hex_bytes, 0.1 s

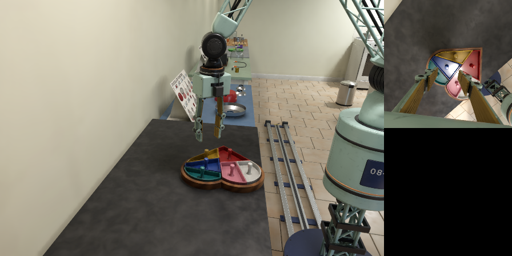R 72 464 966, -1 100 0, 89 1 45, 70. Base. Camera 646, 1 42 91, 100 -1 0

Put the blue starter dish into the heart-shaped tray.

80085773F8007EE80069B800800800
